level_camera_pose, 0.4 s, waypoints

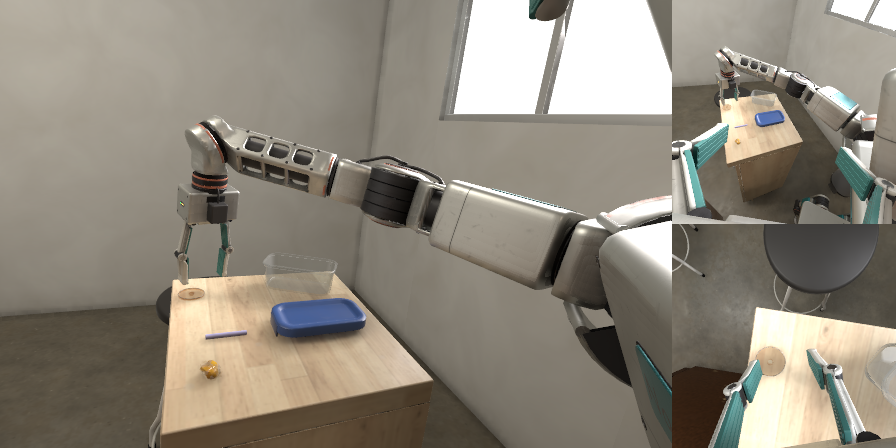R -243 306 706, -9 99 10, 74 0 68, 68. L 7 -65 190, 10 50 86, 99 2 -13, 144. Camera 355, 2 25 97, 100 -10 0
R439576426491599510574500568068 L502484297510550586599502487144

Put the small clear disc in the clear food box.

R434578422488599508560500580068
